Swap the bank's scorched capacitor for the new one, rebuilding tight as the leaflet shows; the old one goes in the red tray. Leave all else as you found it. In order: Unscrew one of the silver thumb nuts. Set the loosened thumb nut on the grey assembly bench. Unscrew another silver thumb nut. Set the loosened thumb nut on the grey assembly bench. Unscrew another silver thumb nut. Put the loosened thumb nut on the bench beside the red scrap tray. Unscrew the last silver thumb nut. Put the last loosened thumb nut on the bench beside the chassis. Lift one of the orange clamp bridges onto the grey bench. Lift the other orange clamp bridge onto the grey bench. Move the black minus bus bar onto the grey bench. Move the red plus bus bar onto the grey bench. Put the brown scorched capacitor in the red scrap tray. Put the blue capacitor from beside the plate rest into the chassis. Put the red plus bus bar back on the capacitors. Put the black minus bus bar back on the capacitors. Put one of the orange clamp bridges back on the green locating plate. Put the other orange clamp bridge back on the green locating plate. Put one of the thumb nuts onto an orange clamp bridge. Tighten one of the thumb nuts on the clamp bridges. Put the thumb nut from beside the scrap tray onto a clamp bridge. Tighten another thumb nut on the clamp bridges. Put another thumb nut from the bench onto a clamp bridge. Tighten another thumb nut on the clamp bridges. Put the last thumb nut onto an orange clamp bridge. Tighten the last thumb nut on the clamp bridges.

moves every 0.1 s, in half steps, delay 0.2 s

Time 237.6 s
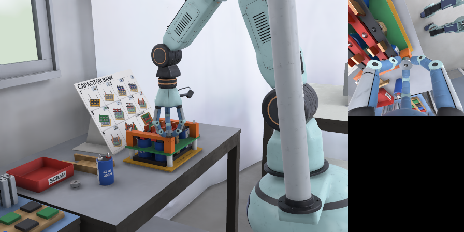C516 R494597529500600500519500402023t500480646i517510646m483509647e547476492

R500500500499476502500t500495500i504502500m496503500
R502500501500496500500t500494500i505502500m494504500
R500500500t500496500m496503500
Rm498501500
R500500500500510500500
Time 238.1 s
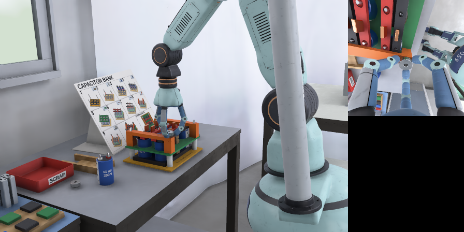C516 R494596529500600500567500426033t500475646i521512647m479512647e547476492

R500500500500550500500
R500500500500594500500
R500500500498614499500
R500500500498618499500
R500500500501618498500
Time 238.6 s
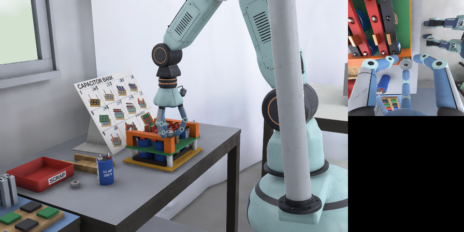C516 R494596529500600500535500406038t500473646i524514647m477513647e547476492

R500500500501616498500
R500500500500616500500
R500500500500616500500
R500500500498618499500
R500500500498618499500
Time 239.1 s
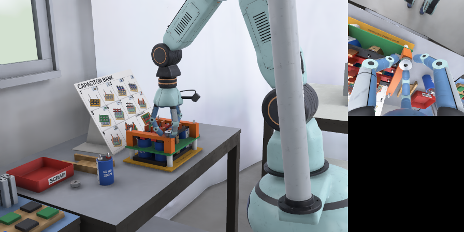C516 R494596529500600500431500428038t500473646i524514647m477513647e547476492

R500500500500618500500
R500500500500618500500
R500500500500618500500
R500500500500618500500
R500500500500618500500
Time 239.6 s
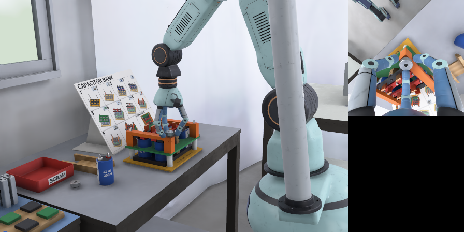C516 R494596529500600500405500531038t500473646i524514647m477513647e547476492

R500500500498618499500
R500500500498618499500
R500500500500620500500
R500500500500620500500
R500500500500618500500
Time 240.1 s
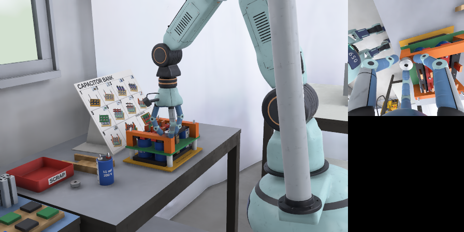C516 R494596529500600499487501599038t500473646i524514647m477513647e547476492

R500500500500618500500
R500500500500618500500
R500500500500616500500
R500500500498618499500t500504500i495497500m505497500
R500500500498616499500
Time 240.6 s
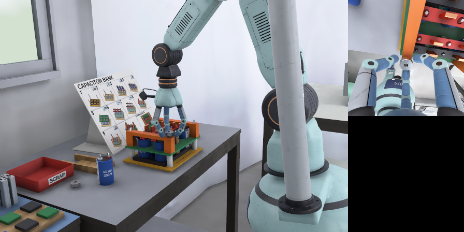C516 R494596529500600500584500554038t500473646i524514647m477513647e547476492

R500500500501610498500t500504501m505497500
R500500500501566498500t500504501i495497500m505497500
R500500500500522500500t500505500i495497500m505497500
R500500500t500506499i499500499m501499499
Rt500509496i490495495m511493494
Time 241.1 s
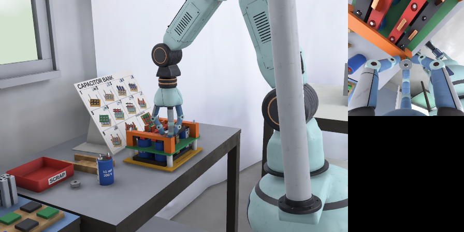C516 R494596529500600500593500462027t500478647i519511647m482510647e547476492

R500500500500492500500t500516492i480489488m521488487
R500500500500450500500t500522488i472484482m528484481
R500500500500406500500
R500498500500388500500
R501498498500382500500t500520489i474485483
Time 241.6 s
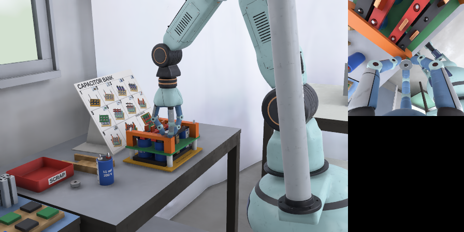C516 R494597529500600500597500477023t500481646i517510646m483510647e547476492

R501498498501382503500
R500498500499382502500
R500498500500382500500
R500498500500382500500
R500498500499384502500
